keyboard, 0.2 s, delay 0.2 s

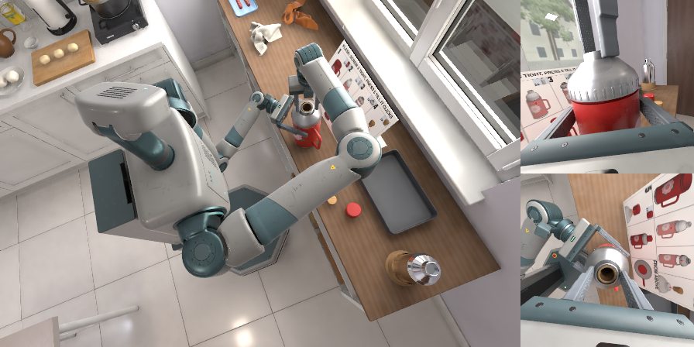R 49 907 575, 0 100 0, 100 0 2, 63. L 70 1007 562, 87 0 -49, -49 0 -87, 118. Base. Camera 1174, -14 94 32, 99 15 0

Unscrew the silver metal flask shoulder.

R> d2 r2 e4 L> x10
